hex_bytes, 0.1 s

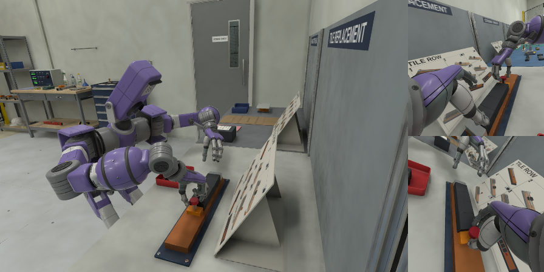R -58 477 676, 0 100 0, 82 0 58, 33, tips 16 23 124, 24 71 125, 6 71 125, -10 40 66. L 5 423 879, -17 85 -51, -48 38 79, 86, tips 15 4 124, 24 -97 126, 7 -97 125, -10 -40 66. Base. Camera 561, -2 35 94, 100 5 0

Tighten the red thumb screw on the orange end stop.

8008008008007FD677BE57FB8218008007E78008007E68008008008008008008008008008001A3800800800800800800800800800800800800800800800
